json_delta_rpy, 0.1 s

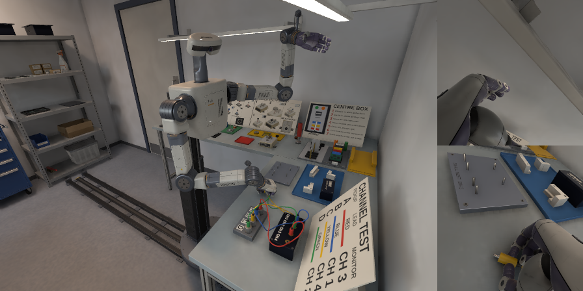R 407 25 -5, -24 21 -95, 64 77 1, 1, tips 18 34 105, 19 57 107, 6 44 69, -10 40 61, -21 40 55. L 509 245 722, 34 -93 -14, -92 -36 16, 96, tips 15 12 123, 21 -106 124, 4 -106 125, -13 -107 122, -28 -104 102. Base. Camera 763 -825 722, -55 72 -43, 81 58 -6

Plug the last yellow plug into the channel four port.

{"right": {"position": {"x": 0.8, "y": -1.2, "z": 11.2}, "rotation": {"roll": -0.1, "pitch": -1.6, "yaw": 0.8}, "grip": 0.00, "thumb": {"thumb_x": 0.0, "thumb_y": -1.4, "thumb_z": 0.7}, "middle": {"middle_x": 0.0, "middle_y": 0.0, "middle_z": -1.0}}}
